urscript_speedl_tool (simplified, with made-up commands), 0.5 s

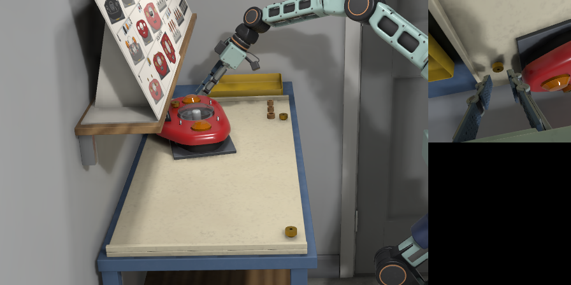R -75 742 2114, -64 77 -5, 8 0 -100, 34. Base. Camera 809, -2 40 92, 100 5 0

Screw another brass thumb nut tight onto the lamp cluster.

speedl(in_tool([0.017, 0.001, 0.053, 0.00, 0.00, 0.00]), a=5)
rq_move(191)
set_base([0.000, 0.000, 0.000])
